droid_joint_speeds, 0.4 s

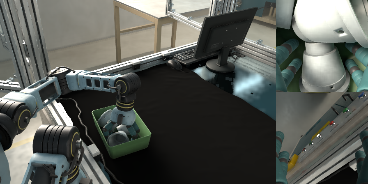R joints 93 6 -69 100 96 -110 6, 345 50 120, 0 0 -100, 0 100 0, 112, tips 19 -66 131, 19 66 131, -19 66 131, -19 -66 131. L joints -4 82 16 113 -82 105 21, 361 392 31, -10 -17 -98, 99 -6 -9, 70, tips 19 43 131, 19 -44 131, -19 -43 131, -19 48 131. Torso joints 524. Camera 559 -249 673, -17 82 -55, 98 20 0

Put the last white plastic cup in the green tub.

[0.00, 0.00, 0.00, 0.00, 0.00, 0.00, 0.00, 0.00, 0.000, 0.000, 0.000, 0.000, 0.000, 0.000, 0.000, 0.000, 0.000, 0.000, 0.000, 0.000, 0.13, 0.22, -0.01, -0.14, 0.23, 0.05, -0.06, 0.37, 0.000, 0.000, 0.000, 0.000, 0.000, 0.000, 0.000, 0.000, 0.000, 0.000, -0.004, -0.001, 0.000]
